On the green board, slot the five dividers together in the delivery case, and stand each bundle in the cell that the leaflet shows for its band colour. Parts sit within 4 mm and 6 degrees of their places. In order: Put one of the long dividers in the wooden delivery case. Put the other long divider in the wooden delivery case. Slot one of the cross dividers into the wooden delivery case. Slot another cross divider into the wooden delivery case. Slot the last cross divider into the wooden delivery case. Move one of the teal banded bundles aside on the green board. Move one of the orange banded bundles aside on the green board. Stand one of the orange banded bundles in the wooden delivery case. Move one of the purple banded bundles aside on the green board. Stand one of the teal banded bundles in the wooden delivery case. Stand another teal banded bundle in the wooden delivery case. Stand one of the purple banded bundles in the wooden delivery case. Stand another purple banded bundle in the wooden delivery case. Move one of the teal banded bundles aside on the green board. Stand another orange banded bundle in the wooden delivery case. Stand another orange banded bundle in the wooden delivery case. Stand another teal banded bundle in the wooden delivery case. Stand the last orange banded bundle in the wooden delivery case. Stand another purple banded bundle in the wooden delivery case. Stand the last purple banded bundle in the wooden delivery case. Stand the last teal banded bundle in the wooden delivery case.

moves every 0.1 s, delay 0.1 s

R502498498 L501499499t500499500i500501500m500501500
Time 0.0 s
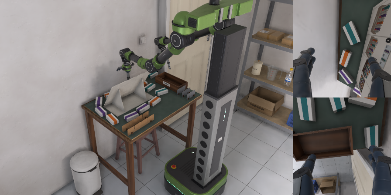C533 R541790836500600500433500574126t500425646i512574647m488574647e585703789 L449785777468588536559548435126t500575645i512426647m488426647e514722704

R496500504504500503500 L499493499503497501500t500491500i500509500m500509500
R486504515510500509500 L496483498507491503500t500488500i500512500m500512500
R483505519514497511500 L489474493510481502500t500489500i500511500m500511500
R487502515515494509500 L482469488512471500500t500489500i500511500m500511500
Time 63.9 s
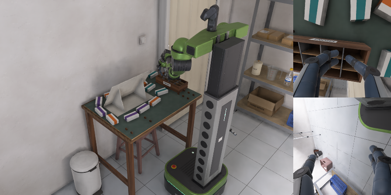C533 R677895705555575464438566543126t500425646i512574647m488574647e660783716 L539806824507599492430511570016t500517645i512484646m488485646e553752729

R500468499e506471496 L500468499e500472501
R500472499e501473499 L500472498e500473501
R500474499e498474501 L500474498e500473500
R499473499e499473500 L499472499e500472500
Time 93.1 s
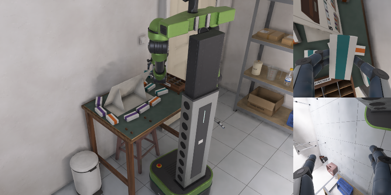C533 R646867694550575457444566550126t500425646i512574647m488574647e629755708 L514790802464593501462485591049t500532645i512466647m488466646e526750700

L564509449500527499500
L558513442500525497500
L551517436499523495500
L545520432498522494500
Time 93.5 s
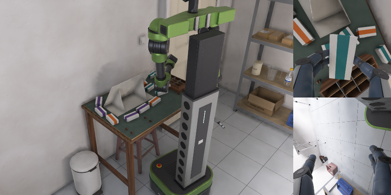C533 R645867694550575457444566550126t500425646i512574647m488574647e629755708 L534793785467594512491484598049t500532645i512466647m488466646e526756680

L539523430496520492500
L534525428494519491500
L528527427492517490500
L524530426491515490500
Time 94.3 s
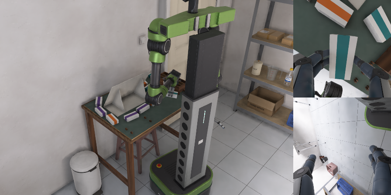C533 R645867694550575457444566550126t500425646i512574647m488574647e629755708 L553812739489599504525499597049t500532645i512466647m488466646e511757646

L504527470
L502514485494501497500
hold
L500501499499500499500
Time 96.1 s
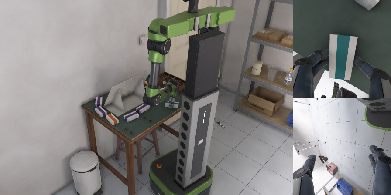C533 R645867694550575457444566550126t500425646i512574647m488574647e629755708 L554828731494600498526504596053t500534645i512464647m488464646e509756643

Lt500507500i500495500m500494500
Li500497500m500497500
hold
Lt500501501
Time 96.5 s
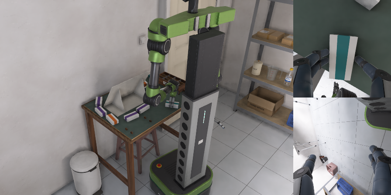C533 R645867694550575457444566550126t500425646i512574647m488574647e629755708 L554828731494600498526504596065t500541645i512460647m488460646e509756643

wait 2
L500488499
L500475501500500499500t500504500i500496500m500496500
L499464508502498498500t500513500i500487500m500487500
L498459518503494497500t500521500i500479500m500479500
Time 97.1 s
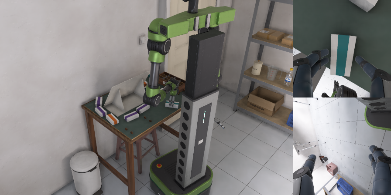C533 R645867694550575457444566550126t500425646i512574647m488574647e629755708 L554822732495600498526503597072t500545646i512456647m488456647e509756642

L497459536504487497500t500524500i500476500m500479501
L495459553504481497500m500481500
L491462566504477497500t500511499i500489499
L487466572503475497500
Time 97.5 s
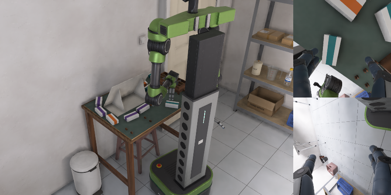C533 R645867694550575458444566550126t500425646i512574647m488574647e629755708 L553809747499600502508498600120t500569646i512433647m488431647e515758650

L483470574501474498500
L479473574499473498500
L474475572498471498500
L469477570497470499500
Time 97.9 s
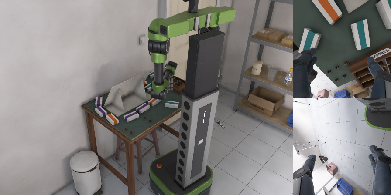C533 R646867694550575457444566550126t500425646i512574647m488574647e629755708 L548801768501600502482498598124t500571645i512430647m488430647e521758666

L462480567495469499500
L457482563494468499500
L450485556493466500500
L444488549492465500500
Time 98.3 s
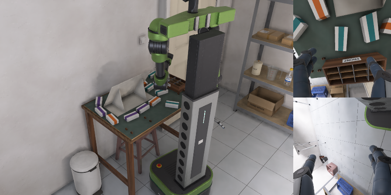C533 R646867694550575457444566550126t500425646i512574647m488574647e629755708 L533794792503600495445506583124t500571645i512430647m488430647e526751696

L437492540492464501500
L432495530492464501500
L427498519492464502500
L424501509493464502500
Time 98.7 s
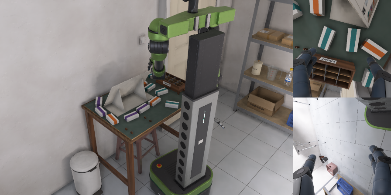C533 R645867694550575457444566550126t500425646i512574647m488574647e629755708 L512792804506599487416512553124t500571645i512430647m488430647e521741715

L422504498496465503500
L421507489498466503500
L422510481501467503500
L423511475502469504500
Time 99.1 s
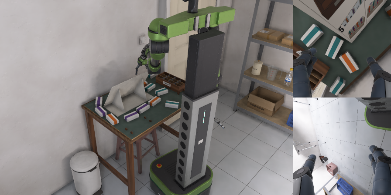C533 R645867694550575457444566550126t500425646i512574647m488574647e629755708 L487795802509599487402511516124t500571645i512430647m488430647e511736721

L424514468504470504500
L426515463504471505500
L428517459504472505500
L431517457504473505500
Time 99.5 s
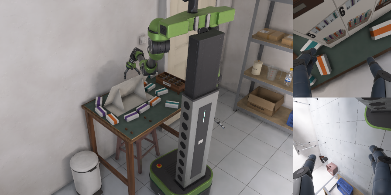C533 R645867694550575457444566550126t500425646i512574647m488574647e629755708 L465799793509599493401508487124t500571645i512430647m488430647e504738718

L434519454503474504500
L435520452501475504500
L440523451499476502500
L446524454497478501500
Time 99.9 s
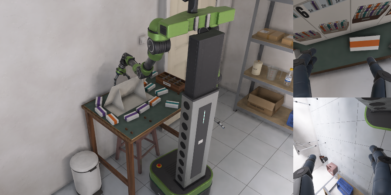C533 R645867694550575457444566550126t500425646i512574647m488574647e629755708 L440806777506600498410504456124t500571645i512430647m488430647e493740710

L460521464495483499500
L475517476493489498500
L488509488
L496504494
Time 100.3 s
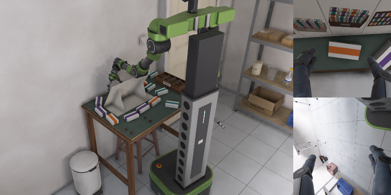C533 R645867694550575457444566550126t500425646i512574647m488574647e629755708 L430812767508599494418503442124t500571645i512430647m488430647e487737710

hold
hold
hold
hold
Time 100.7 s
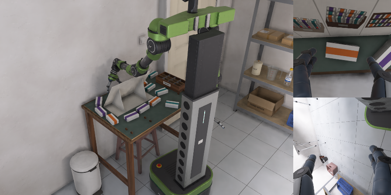C533 R645867694550575457444566550126t500425646i512574647m488574647e629755708 L429813767508599492419502442124t500571645i512430647m488430647e486736712

L501506500502503503500
L502514501505505506500
L503521500505505506500
L502524499
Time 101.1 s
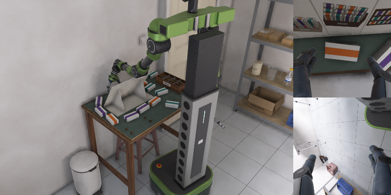C533 R645867694550575457444566550126t500425646i512574647m488574647e629755708 L429817767504600495416500445124t500571645i512430647m488430647e488738709

L501524499
L500524499
L500522499
L500518499t500496500i500504500m500503500
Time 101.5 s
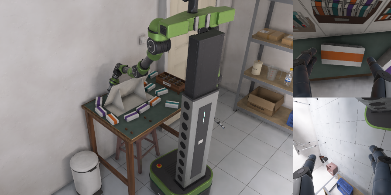C533 R645867694550575457444566550126t500425646i512574647m488574647e629755708 L430825767502600496416500446124t500571645i512430647m488430647e487737711

Lt500495500i500505500m500504500
Lt500495500i500505500m500504500
Lt500495500i500505500m500504500
L500500499t500495500i500505500m500504500
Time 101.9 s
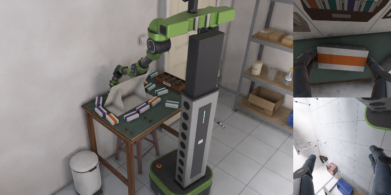C533 R645867694550575457444566550126t500425646i512574647m488574647e629755708 L429828767502600497416500446113t500565646i512436647m488435647e486735713

Lt500495500i500505500m500504500
Lt500501500i500501500m500503499
Lt500501500i500500501m500503499
Lt500488502i500509502m500506502
L501499499t500474502i500519502m500514503
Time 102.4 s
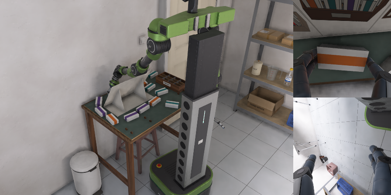C533 R645867694550575457444566550126t500425646i512574647m488574647e629755708 L429828767502600497416500446109t500564645i512438647m488439646e486735713

Lt500465500i500526501m500523503
Li500527501m500524502
Li500528501m500525502
hold
L501498499
L501490499
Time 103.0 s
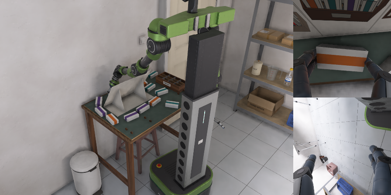C533 R645867694550575457444566550126t500425646i512574647m488574647e629755708 L429828767502600497416500446104t500559646i512439647m488438647e486735713

L501482499
L500473500
L501469499499500500500
L500467499497497497500
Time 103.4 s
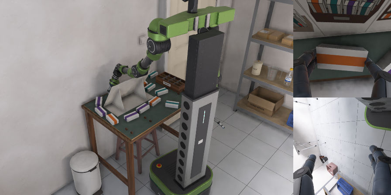C533 R645867694550575457444566550126t500425646i512574647m488574647e629755708 L429822767502600497416500446104t500559646i512438647m488438647e488738709

L500470499495495494500
L499478500495495494500
hold
hold
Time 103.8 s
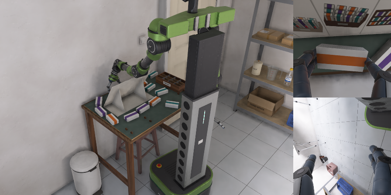C533 R645867694550575457444566550126t500425646i512574647m488574647e629755708 L429814767507599492418502442104t500559646i512438647m488438647e486736712

hold
hold
hold
hold
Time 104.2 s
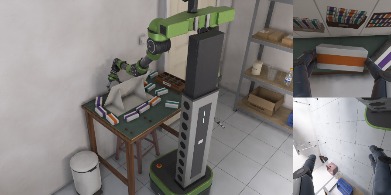C533 R645867694550575457444566550126t500425646i512574647m488574647e629755708 L429813767508599492419502442104t500559646i512438647m488438647e486735712

L500495499503500502500
L500490499506501503500
L501486498508502504500
L502483497508502505500
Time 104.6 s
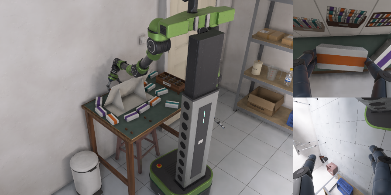C533 R645867694550575457444566550126t500425646i512574647m488574647e629755708 L429812767506600495418502442104t500559646i512438647m488438647e488739708

L503480497509503505500
L504474497509504505500
L508463495509508505500
L512451493509511505500
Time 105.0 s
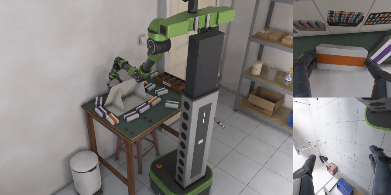C533 R645867694550575457444566550126t500425646i512574647m488574647e629755708 L430805767501600505416503446104t500559646i512438647m488438647e493745701

L518440490507517503500
L523433488504522502500
L530431485500527501500
L535432483497530501500
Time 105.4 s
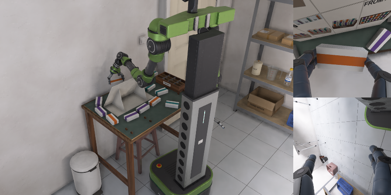C533 R645867694550575457444566550126t500425646i512574647m488574647e629755708 L436785764498599513407503463104t500559646i512438647m488438647e499750693

L540436480494533501500
L544440478492535501500
L548447475491537501500
L552452473490539502500
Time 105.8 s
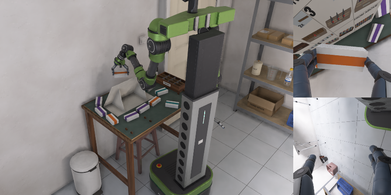C533 R645867694550575457444566550126t500425646i512574647m488574647e629755708 L449765758500600507400501499104t500559646i512438647m488438647e504753689

L556460470490539503500
L560467467490538503500
L564479462490536502500
L567490459491533501500
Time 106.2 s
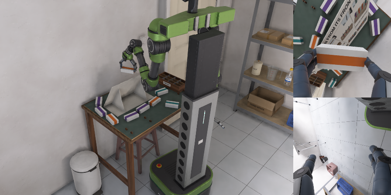C533 R645867694550575457444566550126t500425646i512574647m488574647e629755708 L467752748497600496409499541104t500559646i512438647m488438647e510755683

L568505456492526498500
L566519455492518495500
L562533455492507492500
L556544457492498491500
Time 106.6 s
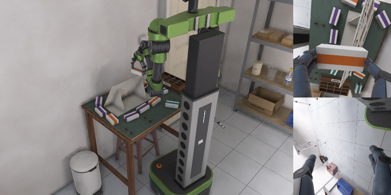C533 R645867694550575457444566550126t500425646i512574647m488574647e629755708 L488754734496599488424505565104t500559646i512438647m488438647e518758667

L549554460493488491500
L543562462493481492500
L537568465494476494500
L533571467496473497500
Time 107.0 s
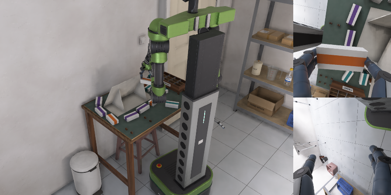C533 R645867694550575457444566550126t500425646i512574647m488574647e629755708 L505771721507598481418517554104t500559646i512438647m488438647e520757646

L528573470498471500500
L524575472501471503500
L519576474503473507500
L516575476506475509500
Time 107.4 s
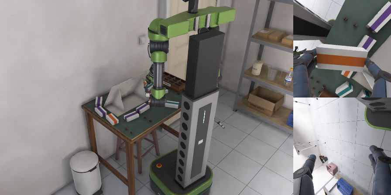C533 R645867694550575457444566550126t500425646i512574647m488574647e629755708 L514795711513598482405517525104t500559646i512438647m488438647e517753631

L511567480509479510500
L508555485511483509500
L504535491509490507500
hold
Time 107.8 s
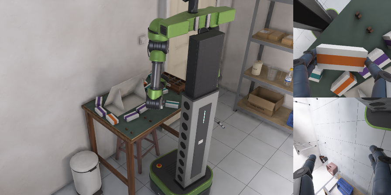C533 R645867694550575458444566550126t500425646i512574647m488574647e629755708 L518817705505600494400505503104t500559646i512438647m488438647e509751626

L500506499502498501500
L500501500
hold
hold
